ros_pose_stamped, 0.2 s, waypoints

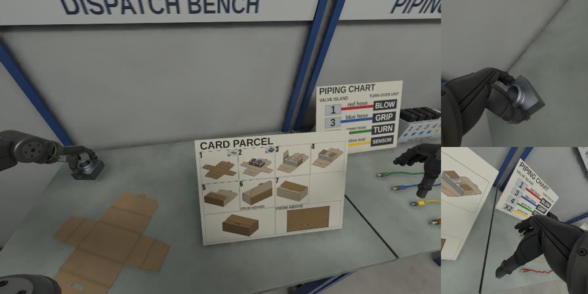R 515 -322 223, 0 0 -100, 100 0 0, 81, tips 13 -10 103, 18 89 104, 3 89 105, -11 90 102, -24 88 86. L 404 589 91, 0 0 -100, -97 -26 0, 62, tips 13 -4 105, 20 -79 105, 6 -79 105, -8 -36 47, -18 -36 43. Base. Camera 135 27 535, 73 21 -64, 28 -96 0
right_pose: {position: {x: 0.5146, y: -0.3219, z: 0.2226}, orientation: {x: -0.707, y: -0.707, z: 0.002, w: 0.001}}
right_gripper: {position: 0.0806}
right_thumb: {thumb_x: 0.0125, thumb_y: -0.0103, thumb_z: 0.1033}
right_index: {index_x: 0.0178, index_y: 0.0890, index_z: 0.1043}
right_middle: {middle_x: 0.0033, middle_y: 0.0895, middle_z: 0.1053}
right_ring: {ring_x: -0.0105, ring_y: 0.0899, ring_z: 0.1022}
right_little: {little_x: -0.0237, little_y: 0.0878, little_z: 0.0858}
left_pose: {position: {x: 0.4037, y: 0.5886, z: 0.0913}, orientation: {x: -0.792, y: 0.610, z: 0.001, w: 0.001}}
left_gripper: {position: 0.0624}
left_thumb: {thumb_x: 0.0134, thumb_y: -0.0037, thumb_z: 0.1048}
left_index: {index_x: 0.0205, index_y: -0.0786, index_z: 0.1054}
left_middle: {middle_x: 0.0058, middle_y: -0.0787, middle_z: 0.1052}
left_ring: {ring_x: -0.0080, ring_y: -0.0355, ring_z: 0.0468}
left_little: {little_x: -0.0185, little_y: -0.0355, little_z: 0.0426}
base: {forward: 0.0000, left: 0.0000, turn_left: 0.000}

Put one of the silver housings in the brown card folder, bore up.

right_pose: {position: {x: 0.5147, y: -0.3221, z: 0.2225}, orientation: {x: -0.708, y: -0.707, z: 0.000, w: 0.000}}
left_pose: {position: {x: 0.3866, y: 0.5623, z: 0.0952}, orientation: {x: -0.724, y: 0.689, z: 0.001, w: 0.000}}
left_gripper: {position: 0.0476}
left_thumb: {thumb_x: 0.0163, thumb_y: -0.0499, thumb_z: 0.0921}
left_index: {index_x: 0.0187, index_y: -0.0544, index_z: 0.1042}
left_middle: {middle_x: 0.0044, middle_y: -0.0543, middle_z: 0.1007}
left_ring: {ring_x: -0.0082, ring_y: -0.0347, ring_z: 0.0474}
left_little: {little_x: -0.0182, little_y: -0.0355, little_z: 0.0425}
base: {forward: 0.0000, left: -0.0001, turn_left: 0.000}
